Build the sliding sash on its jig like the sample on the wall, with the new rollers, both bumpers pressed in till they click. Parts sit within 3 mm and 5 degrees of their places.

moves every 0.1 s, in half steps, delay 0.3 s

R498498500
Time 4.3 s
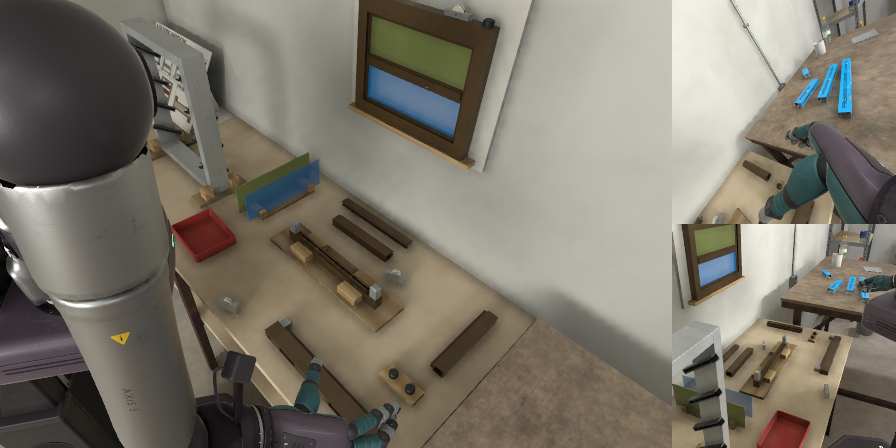C543 R506638318542546578585511448096t515488623i521606624m504606625r487607622l472604602e462528305

hold
Ri501500500r500489501l500498501
Ri502500500m501500500r500458494l502476507
R498500502m502500500r502437467l506446496
Rr503451448l507440468
Ri501500500l504464455
Rl501491466
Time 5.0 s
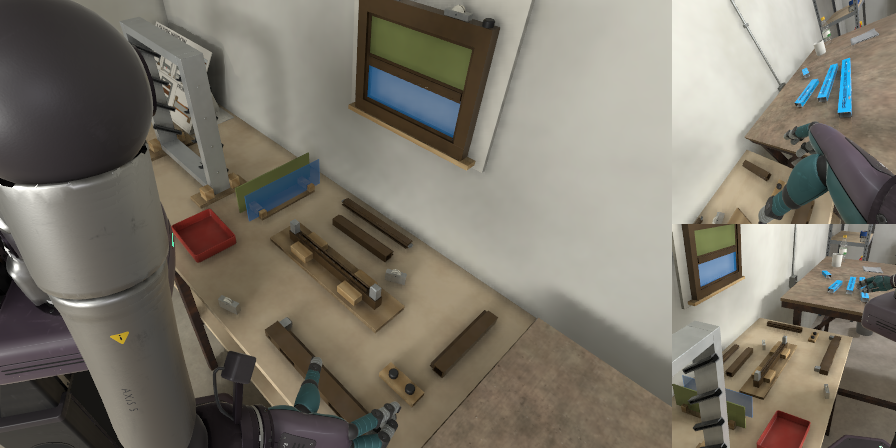C543 R506638318542546578585511448096t515488623i523605624m505606625r487574619l473587608e462528305

Rl500501488
Rt500501500i500499500m500499500r500501495l501501494
R504486504498498498500t500512501i500485501m500488500
R512468512494498498500t500512501i500485501
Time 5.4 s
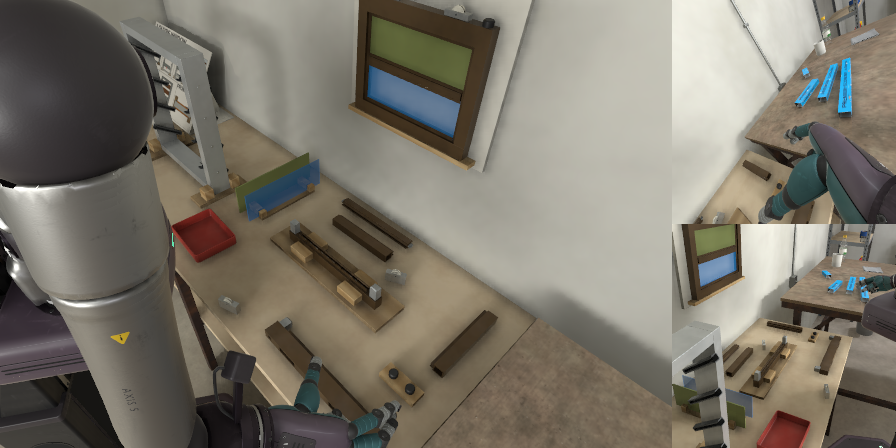C543 R506638318542546578585511448096t515488623i524605624m506606625r490539571l478538564e462528305

R535458535486492501500t500514501i500488500m500488500
R562460560478484509500t500512500i500489500m500488500
R585474581471478517500t500513500i500488500m500488500
R594490592469478521500t500506500i500495500m501489500
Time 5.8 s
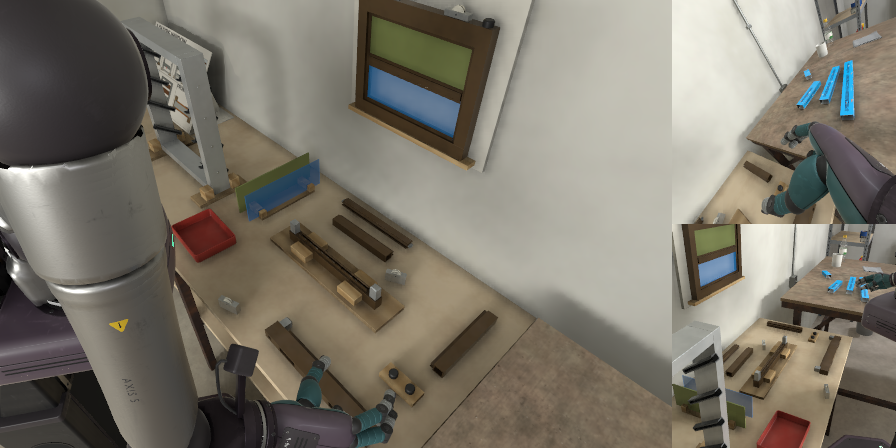C543 R507635319542547578585509448078t515499624i524591625m506595625r490540566l479539560e461526307

R598508594467482523500t500504500i500496500m501495500
R596520594467486525500t500503500m500496500
R594530592467492525500t500503500
R592536592467496523500t500504500i500498500m500497500
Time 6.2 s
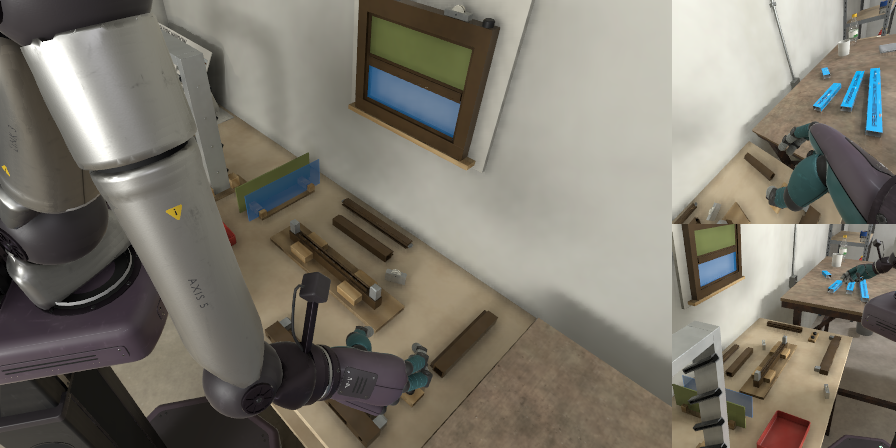C543 R521632333527563573590510458054t515511624i524580625m506581625r490540566l479539560e459517323

R589546590465500523500t501511499i500494499m500494499r500500497l500500498
R587552587465504523500t500501500i500501500m500501500r500501500l499500500
R585560585465508521500i500502500m500502500r500500501l500500501
R583566581463512519500
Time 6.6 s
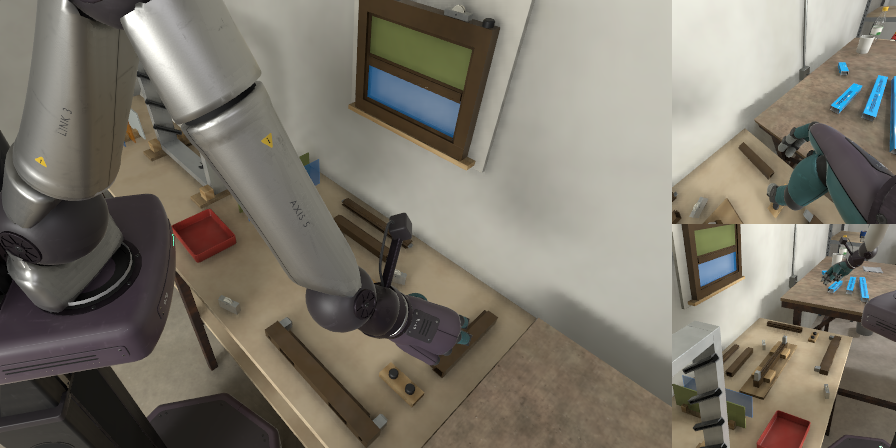C543 R536637347514577562591515461048t515515624i524578626m506578625r490540566l479539560e464517335

R577574579461516516500i500501500m500501500
R573580577461518515500t500499500e568584607
R567588571462522511500e564598609
R562594562462524509500
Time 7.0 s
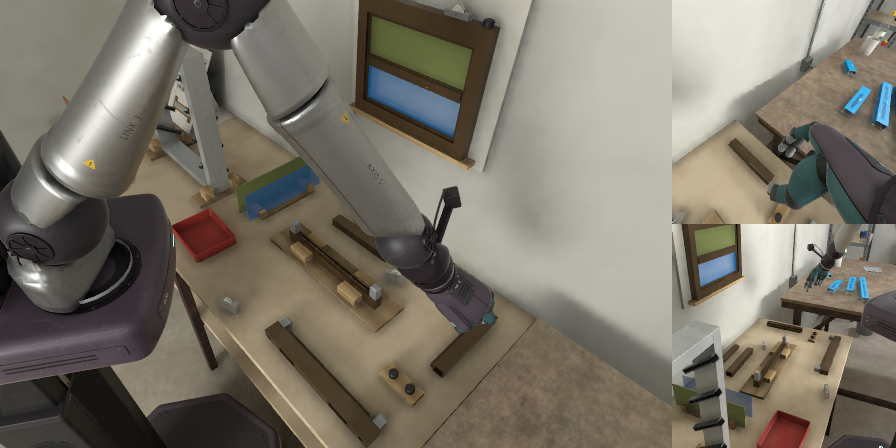C543 R553650363504591542586518453046t515516624i524578625m506578625r490540566l479539560e475524346

R554600554460526506500
R546606548462528505500
R535612537468524501500
R525616527478518499500
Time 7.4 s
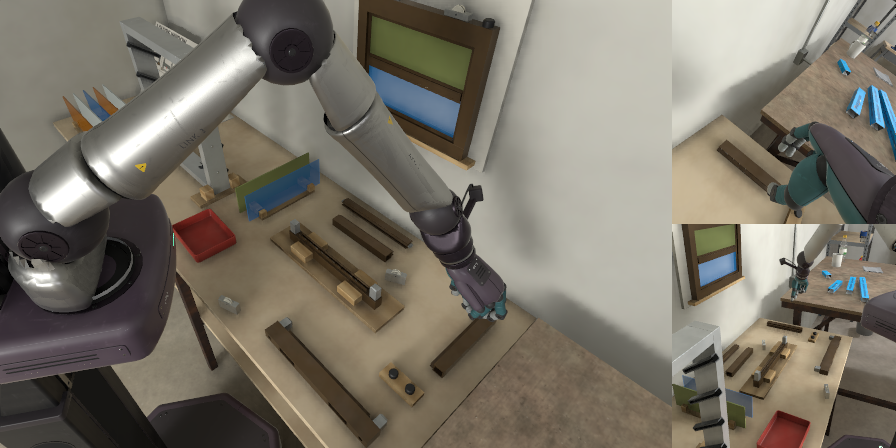C543 R565666375500598520578512438047t515516624i524578625m506578625r490540566l479539560e486540364

R515602515486510499500
R508578504
R504546500498502500500
R500522498
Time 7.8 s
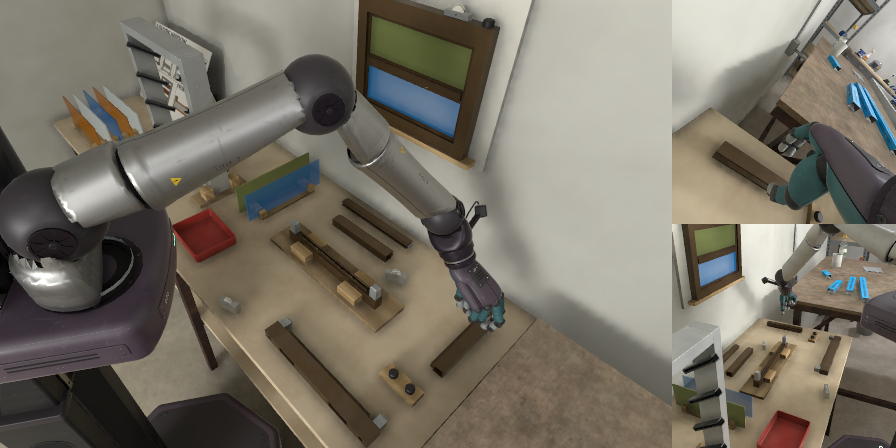C543 R571686381500600502569501427047t515516624i524578625m506578625r490540566l479539560e493565379

hold
hold
hold
hold
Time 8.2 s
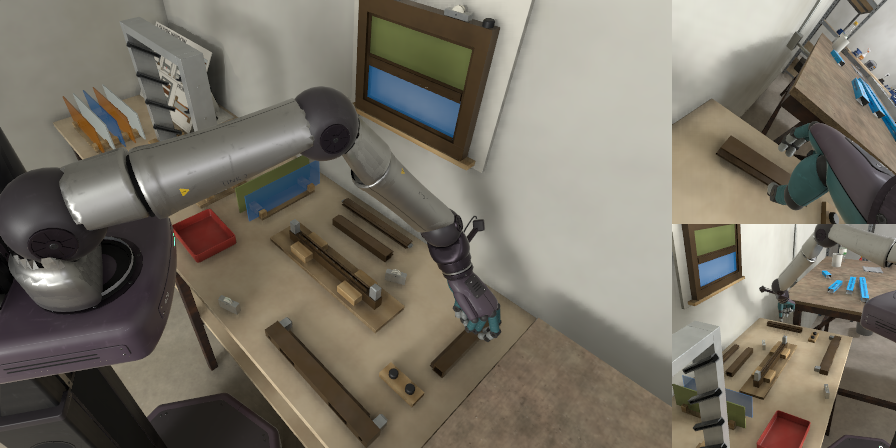C543 R572694382500600500568500426047t515516624i524578625m506578625r490540566l479539560e494576382

hold
R498496496
R498496494
hold
R498498496
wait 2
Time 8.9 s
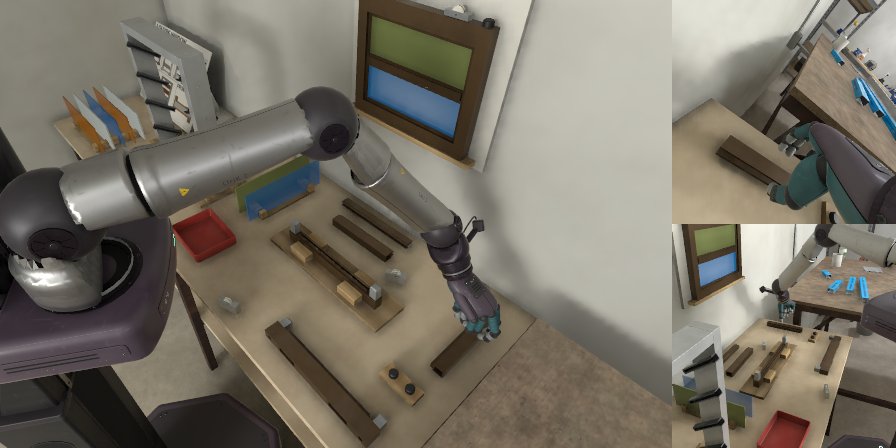C543 R572694382500600500568500426047t515516624i524578625m506578625r490540566l479539560e494576382

R496520494
R492542492e504534496
R492558492500498500500e508552496
R496558494
R498548498
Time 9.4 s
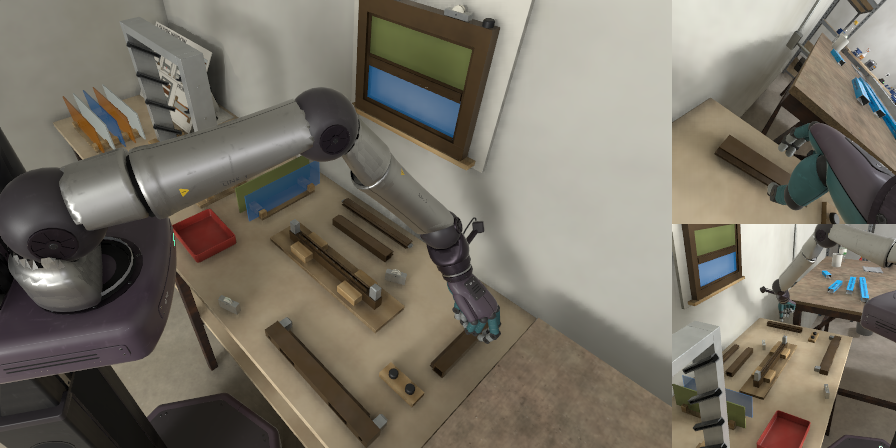C543 R571696381500600500568500426047t515516624i524578625m506578625r490540566l479539560e494577381

R498536498
R498520498
R498510498
R498504498
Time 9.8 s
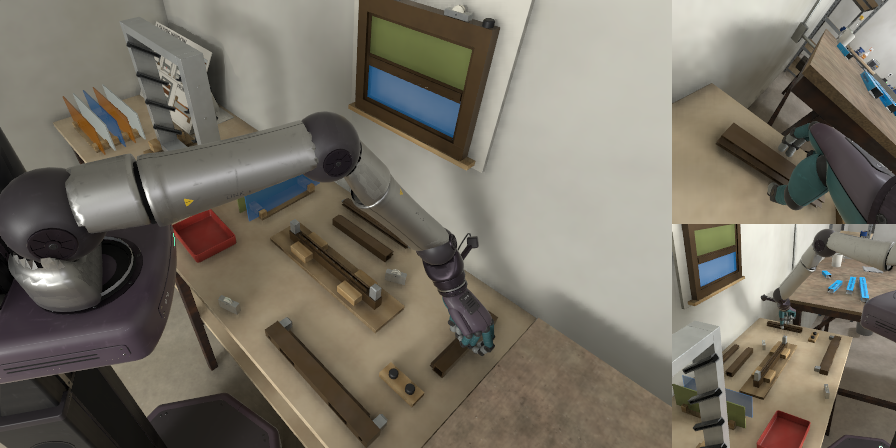C543 R571705381500600500568500427047t515516624i524578625m506578625r490540566l479539560e495585381

hold
hold
hold
Rt500505500i500495500m500495500
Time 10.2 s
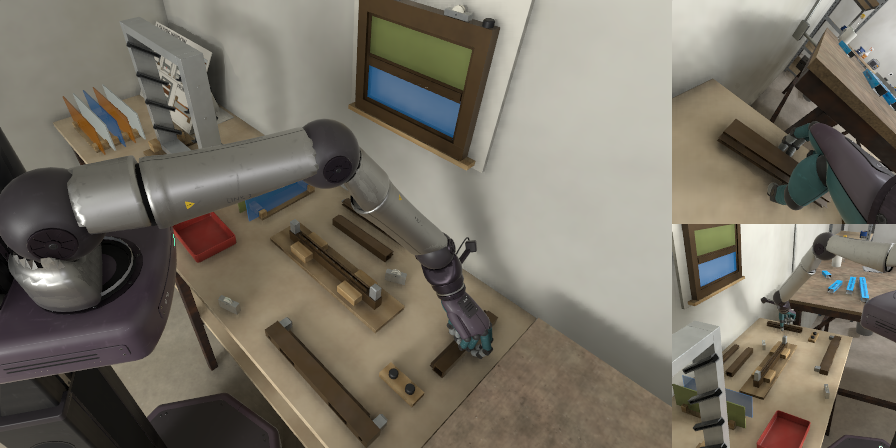C543 R571708381500600500568500427047t515516624i524578625m506578625r490540566l479539560e495588381

hold
Rt500505500i500495500m500495500
Rt500504500i500495500m500495500
Rt500504500i500495500m500495500
Rt500504500i500495500m500495500
Rt500504500i500495500m500495500
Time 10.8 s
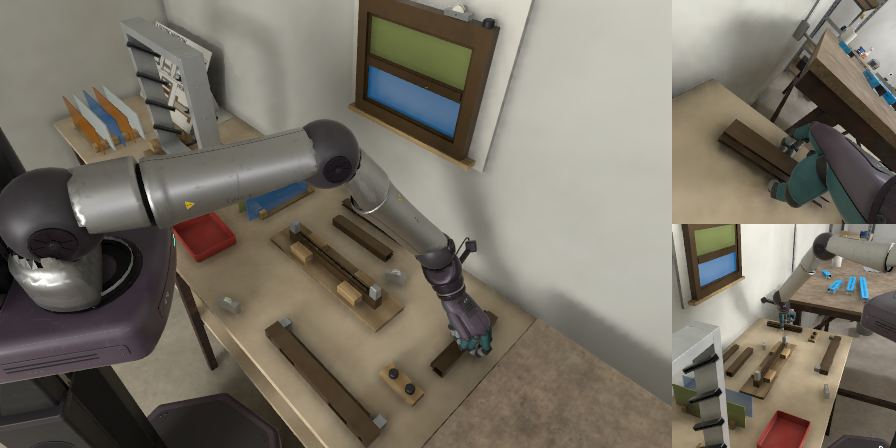C543 R571708381500600500568500427039t515520624i524574625m506574625r490540566l479539560e495588381

Rt500506499i500497499m500497499
Rt502521494i499491497m500491496r500500498l500500498
Rt503535487i498484495m499485493r500500497
R498496498t504538484i497482494m499483492r500500497l501500497
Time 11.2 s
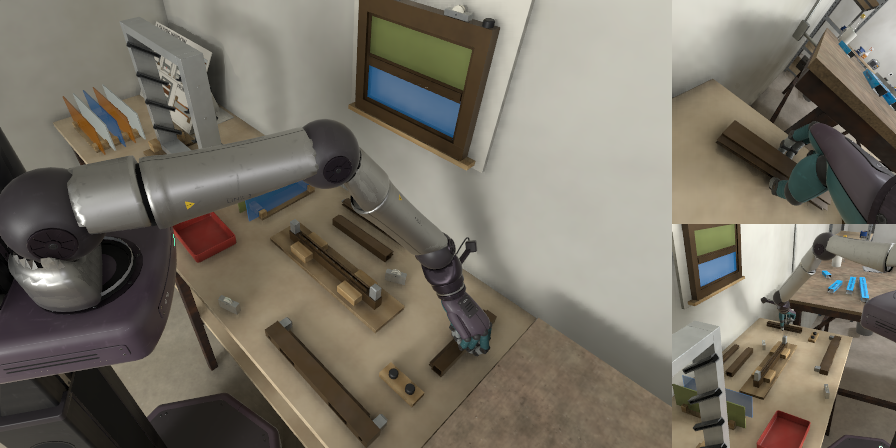C543 R571708381500600500568500427030t515523625i524568626m506568626r490540566l479539560e495588381

R498492498t504537484i497480494m499481492r500500497
R498482498r500500497l501501497
R500468498t504536485i498479493r500500497
R500456498r500500497l500500498
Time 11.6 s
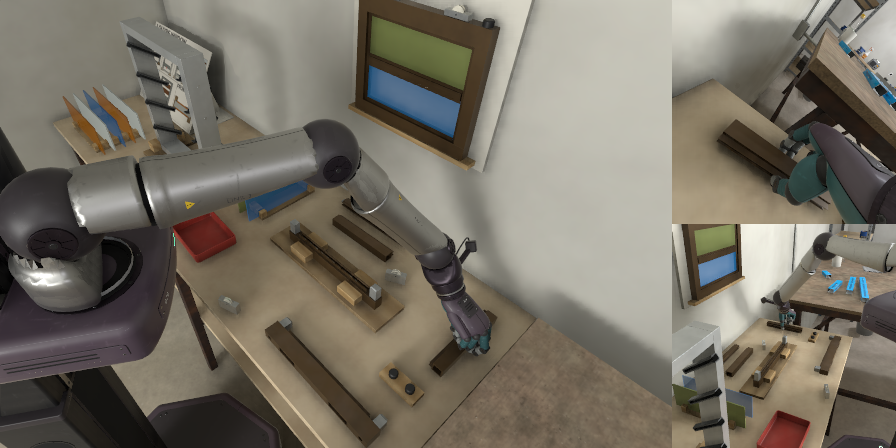C543 R571708381500600500568500427026t515527624i523568625m506568625r490540563l479539557e495588381

R498448498r500500497l500500498
R498454498
R498470498r500501498l500501498
hold
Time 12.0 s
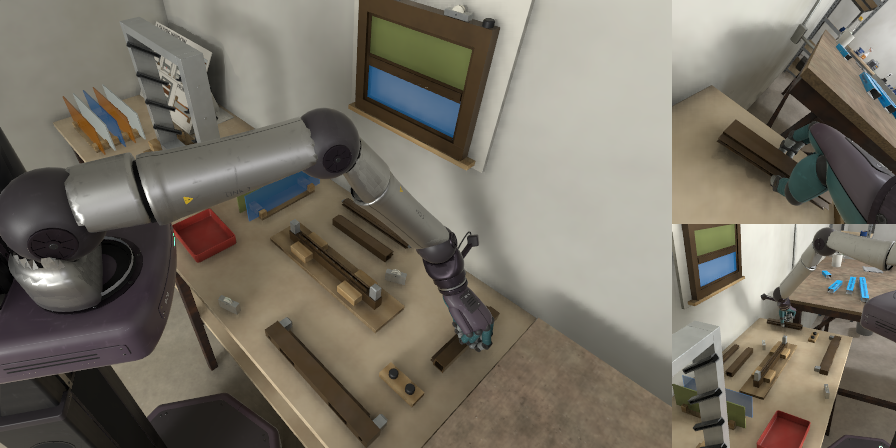C543 R571702381500600500568500427026t515527624i523568625m506568625r491540560l479540554e495584381

hold
Rr499501499l500501499
hold
R498494498504500498500
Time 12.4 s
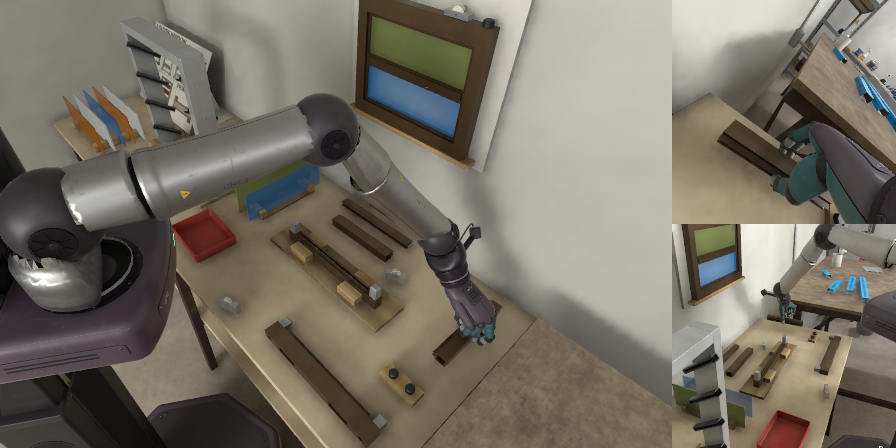C543 R571698381500600500568500427026t515527624i523568625m506568625r491541557l479541552e495579381

R496486498512500498500r500502499
R492474498522502499500
R484464499532504497500
R476460501540504496500
R470460505544504494500e498428454
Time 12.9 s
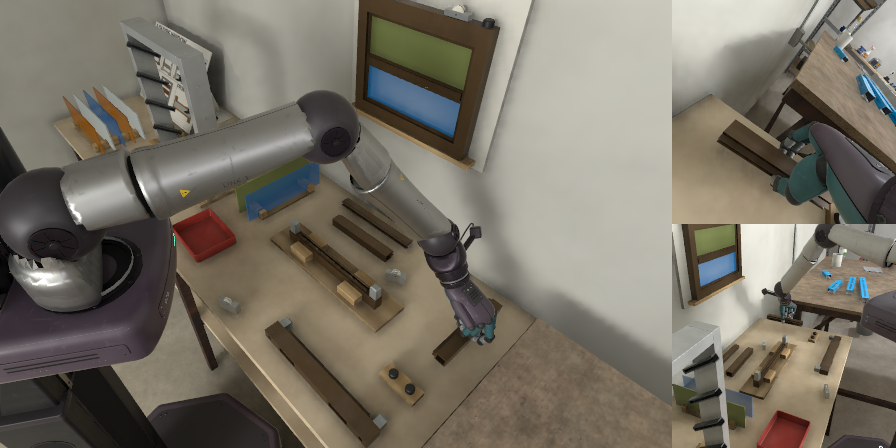C543 R571697381500600504568502427026t515527624i523568625m506568625r490542556l478542551e495577381

R466464507544506494500
R464466509542508492500
R462468509542510490500
R460470510543510488500
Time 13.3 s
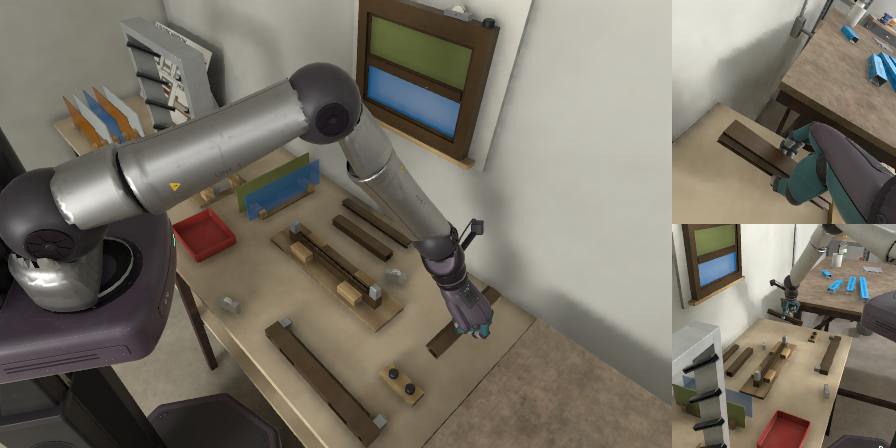C543 R567690382504596527567518428026t515527624i523568625m506568625r490543556l478542551e495566375

R458472510541512488500
R455472512539512485500
R455470514537514481500
R453470514537514479500
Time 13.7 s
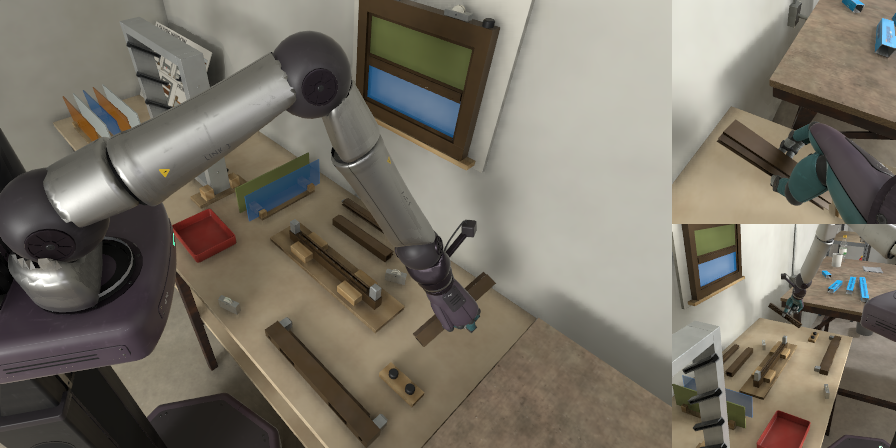C543 R561685385512586550564532430026t515527624i523568625m506568625r490543556l478542551e491557376

R453470516535516475500e459520578
R451470516533516473500e459524572
R447472518529516471500e457530572
R445472520527516469500e457536566
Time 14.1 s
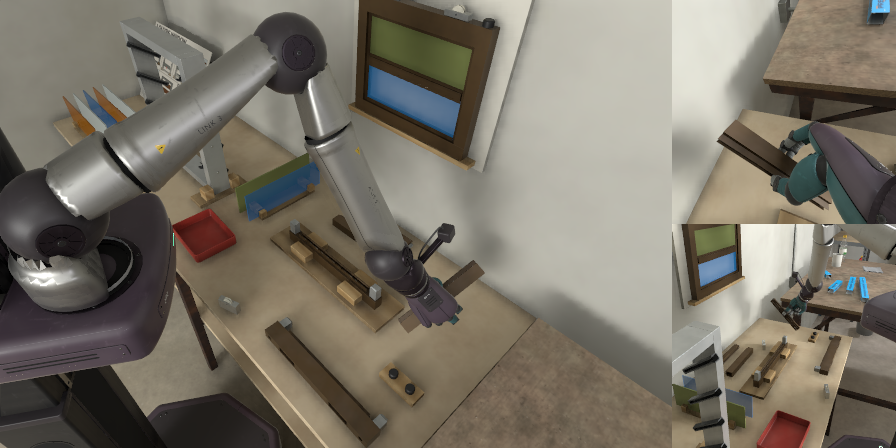C543 R554680388523573565562540433026t515527624i523568625m506568625r490543556l478542551e484556390

R443472522523516465500
R441472524519516463500
R441474524516514461500
R441476524512512458500
